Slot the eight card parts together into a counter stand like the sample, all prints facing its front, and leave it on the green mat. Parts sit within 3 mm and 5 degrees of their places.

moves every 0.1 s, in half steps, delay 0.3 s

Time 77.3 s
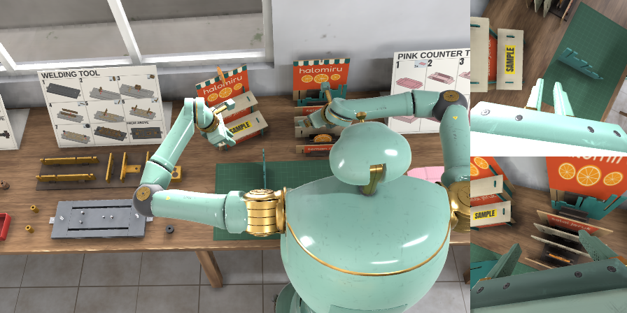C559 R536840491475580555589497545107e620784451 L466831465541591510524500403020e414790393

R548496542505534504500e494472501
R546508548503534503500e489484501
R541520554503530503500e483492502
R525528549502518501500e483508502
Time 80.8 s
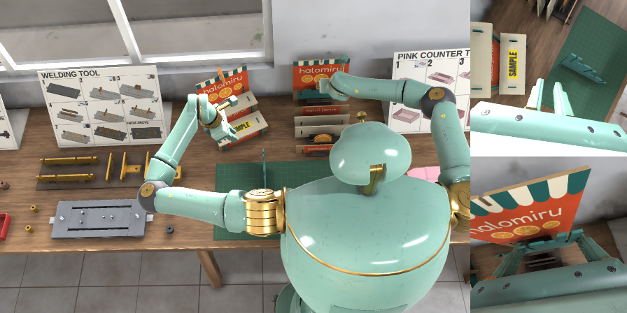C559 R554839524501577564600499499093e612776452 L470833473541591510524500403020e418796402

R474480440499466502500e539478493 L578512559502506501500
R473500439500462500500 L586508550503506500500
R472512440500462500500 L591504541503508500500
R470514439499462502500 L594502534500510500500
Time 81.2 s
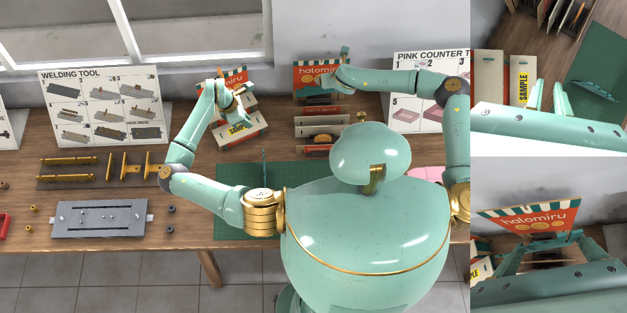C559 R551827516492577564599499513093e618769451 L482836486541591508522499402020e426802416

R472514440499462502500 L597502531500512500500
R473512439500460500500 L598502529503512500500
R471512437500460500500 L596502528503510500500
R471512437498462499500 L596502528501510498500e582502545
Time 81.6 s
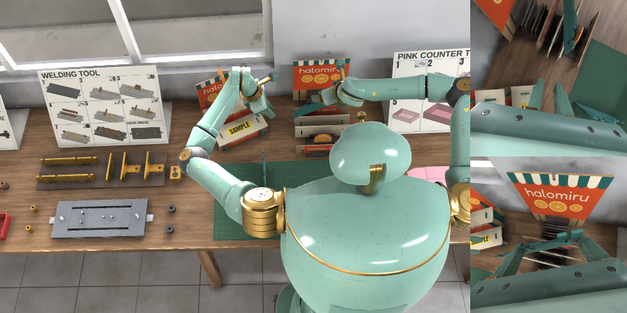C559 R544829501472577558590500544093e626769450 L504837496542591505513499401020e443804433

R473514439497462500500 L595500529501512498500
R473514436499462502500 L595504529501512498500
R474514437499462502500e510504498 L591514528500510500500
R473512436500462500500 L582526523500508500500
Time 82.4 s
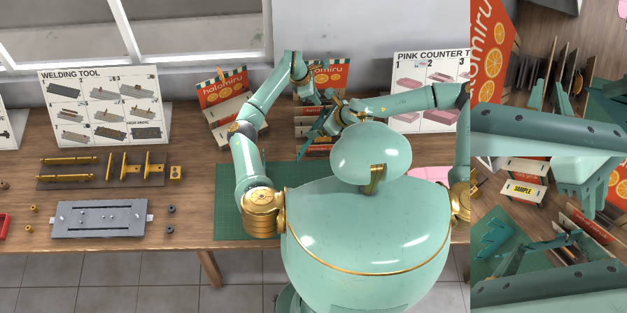C559 R532835474445577533551500586093e631772449 L542843507542591498498499400020e477802449

R477520437499462502500e486502504 L501500498
R480532442500464500500
R487560450500464500500
R491580461499470502500
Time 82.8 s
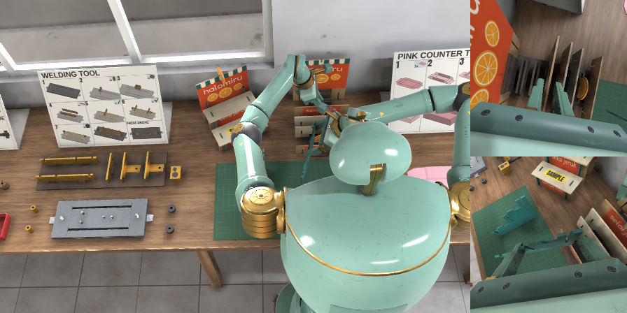C559 R527838460438576516525500597093e629773449 L542846508542591499498500400020e478804448

R496576476499480502500
R500556490
R501530496500498500500
hold
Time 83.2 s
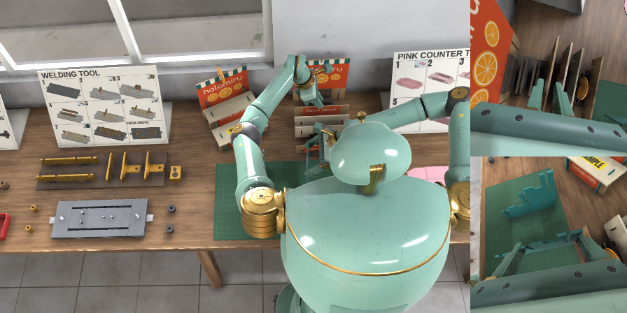C559 R524852452435576503504500600093e626779450 L542846508542591499498500400020e478804448

hold
hold
R502502501501500498500 L501512496498498499500
R502506501 L501522493500498497495
R500506500 L501528496
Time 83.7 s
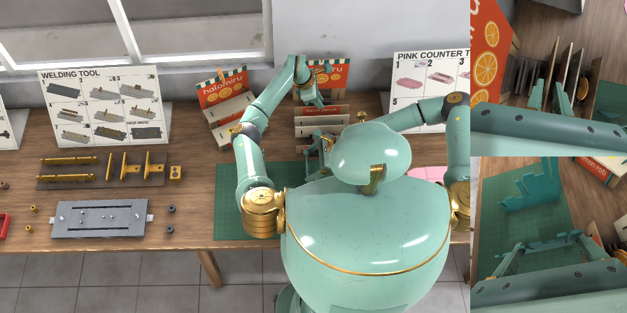C559 R524857451435576501502500600093e625784450 L542846508542591499498500400020e478804448

R500506500 L500528497
L500526497
L500524497
L501514498
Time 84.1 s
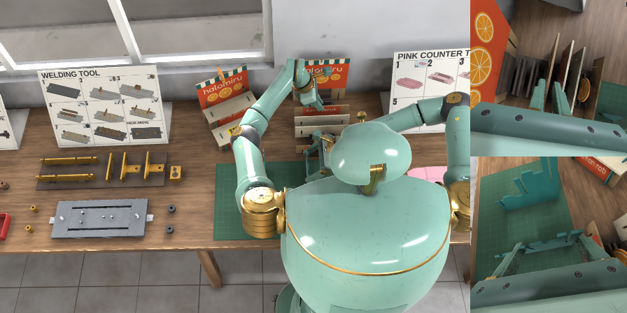C559 R525858451436577501502500600093e625785450 L542851507544590499499500400015e477807447

hold
hold
L498498499500500500485
hold
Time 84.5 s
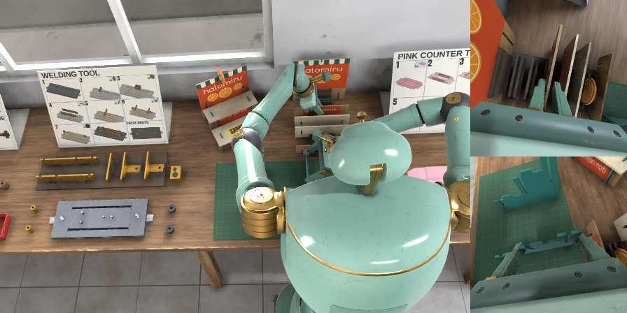C559 R525859452436577501502500600093e625785450 L542855507544590499499500400015e478809446

L500500497
hold
hold
hold
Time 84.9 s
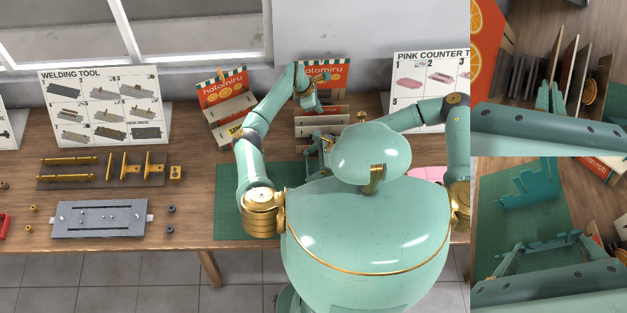C559 R525859452436577501502500600093e625785450 L542855507544590499499500400003e478809446

L500496497
L500480497
L500458497
L501436498e498474509
L501422498e498468512
L501410498
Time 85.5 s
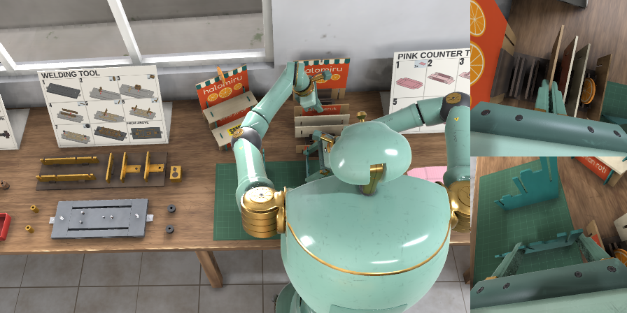C559 R525859452436577501502500600093e625785450 L542853507544590499499500400003e478809447

L497400500
L487400494
L471406481
L448432465
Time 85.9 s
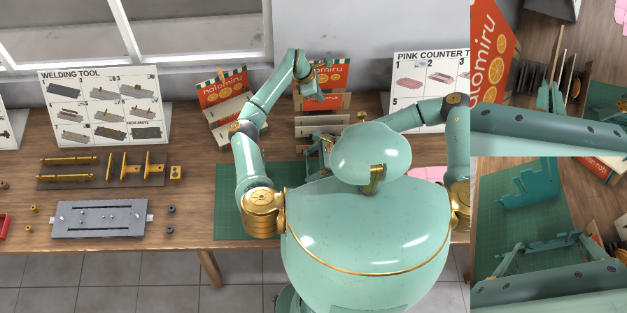C559 R525859452436577501502500600093e625785450 L542835507543590499499500400003e476801449

L427458453
L415482446e413514467
L413498442e415520458
L413504442e416516451
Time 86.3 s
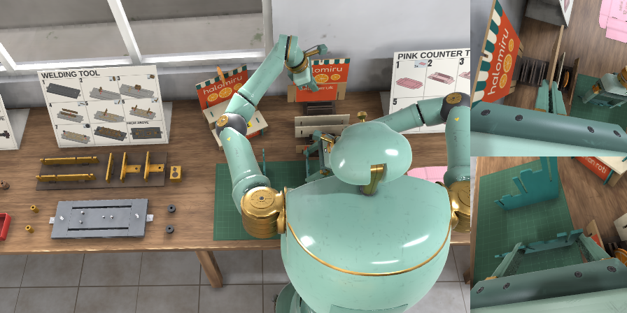C559 R525859452436577501502500600093e625785450 L532817500543590500499500400003e463793448

L412502440499500502500e417510447
L412504440
L416504438
L426504429
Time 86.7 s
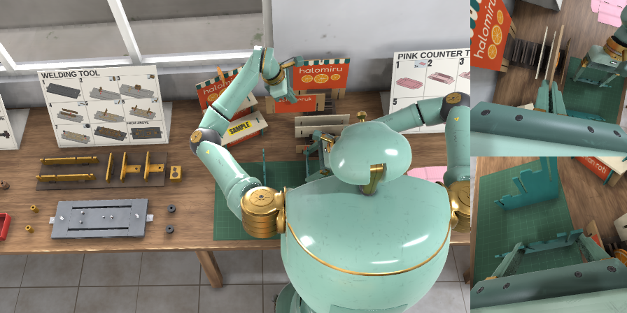C559 R525859452436577501502500600093e625785450 L513817488543590500499501400003e444796437

L441506415499502502500
L462510404
L483510401
L499512398e463504435
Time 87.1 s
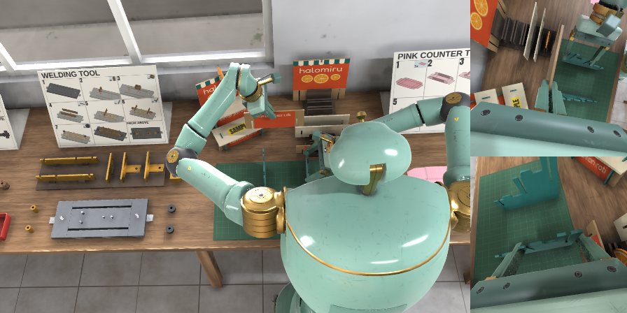C559 R525859452436577501502500600093e625785450 L498818475543590500499501400003e432797426

L510514400e470504442
L523520418e483508460
L531526440
L536530465
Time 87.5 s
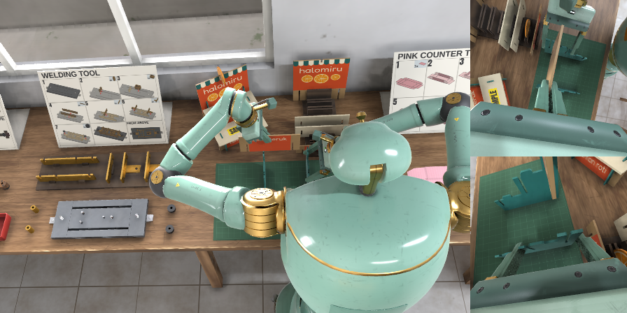C559 R525859452436577501502500600093e625785450 L496821454542591500499501400003e422797411

L536530485
L532526493
L528522494
L515512497
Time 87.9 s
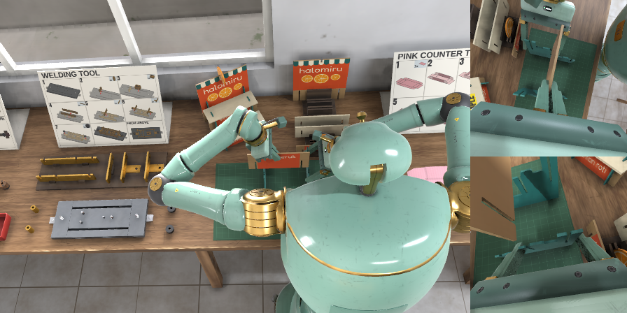C559 R525859452436577501502500600093e625785450 L502827443542591499498500400003e420800406

hold
L501498498
hold
L501500498
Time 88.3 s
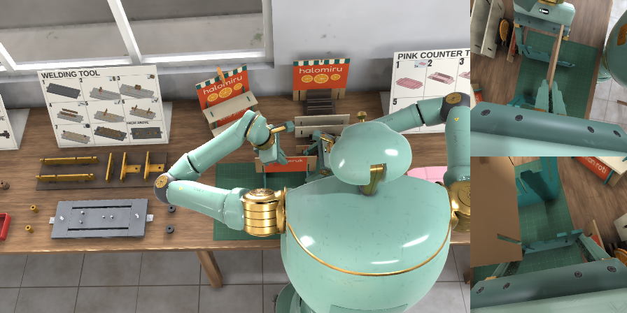C559 R525859452436577501502500600093e625785450 L507831442542591499498500400003e423804409

L503508500500498497500
L504516501
L503530500
L503544500
L501550498
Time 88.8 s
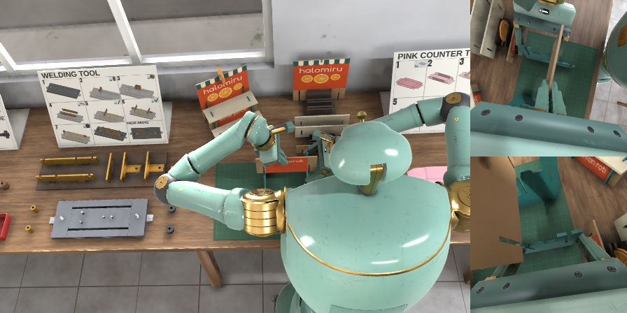C559 R525859452436577501502500600093e625785450 L507832442543590499499499400003e423804408

L500550497
L498538499
L498524499
L498514499
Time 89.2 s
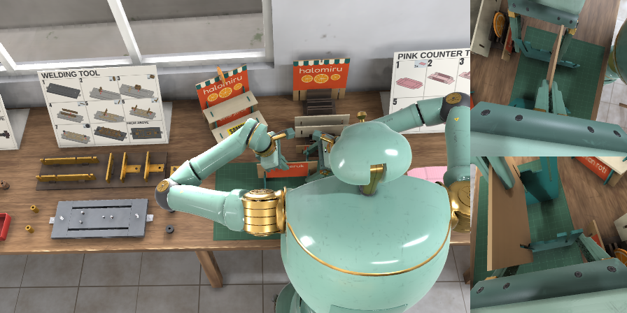C559 R525859452436577501502500600093e625785450 L508841442544590500500500400003e423807406

L500510497
L501508498
hold
L501506498
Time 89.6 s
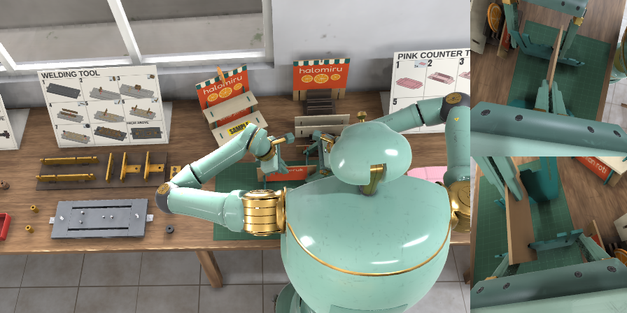C559 R525859452436577501502500600093e625785450 L507846443543590500500500400003e423809404

hold
hold
L498496499498500496500
L498488499499498494500
L498488499
